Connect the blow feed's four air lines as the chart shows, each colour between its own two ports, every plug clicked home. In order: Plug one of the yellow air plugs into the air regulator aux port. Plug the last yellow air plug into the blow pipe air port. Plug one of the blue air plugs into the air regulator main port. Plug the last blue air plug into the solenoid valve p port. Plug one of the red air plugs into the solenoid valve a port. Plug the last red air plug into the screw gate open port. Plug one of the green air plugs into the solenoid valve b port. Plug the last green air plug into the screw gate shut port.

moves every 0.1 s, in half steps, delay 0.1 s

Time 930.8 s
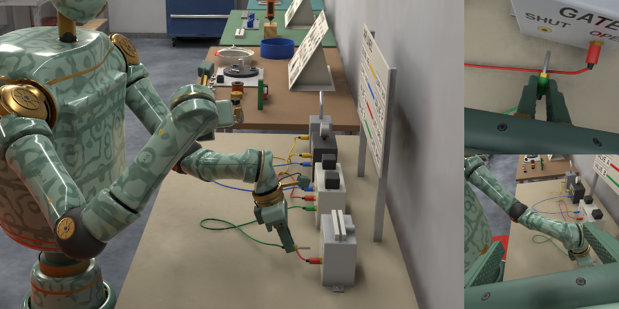C522 R488620583510540591599487495110e433650520 L532705606537593497493500400014e469671663

hold
hold
L500502503
hold
hold
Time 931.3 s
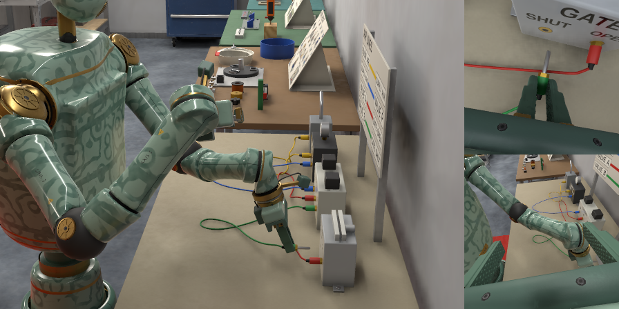C522 R488620583510540591599487495110e433650520 L533705606537593498493500400014e469671663

hold
L514500509500500497500
L527498516499500496500
L529498512
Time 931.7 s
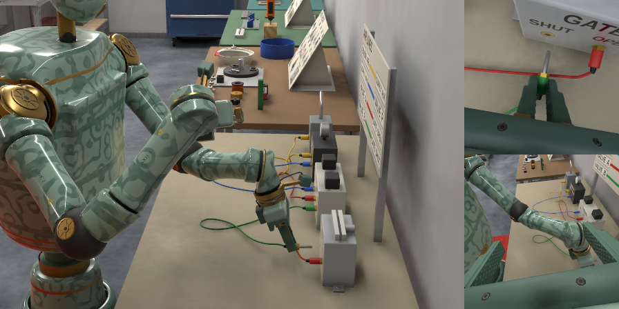C522 R488620583510540591599487495110e433650520 L536705608538592497493500400014e470671664

L521500503
L516500500
L513500499
L513500499
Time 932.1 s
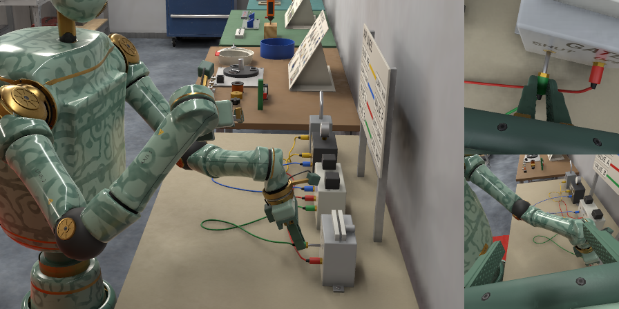C522 R488620583510540591599487495110e433650520 L540705608538592497493500400014e473669664

L511502501
L506502500
hold
hold
L511502501
